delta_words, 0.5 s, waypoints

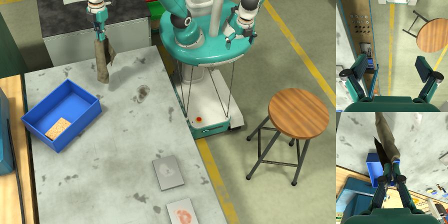R -276 1042 1081, -1 98 -21, 84 -11 -52, 3. L 316 1071 1064, 0 100 0, 96 0 30, 96. Camera 2222, 1 83 56, 100 -1 0

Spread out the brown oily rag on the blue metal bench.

R right 31 down 45 near 16 tipaway 3 tipleft 3 close 1 L right 0
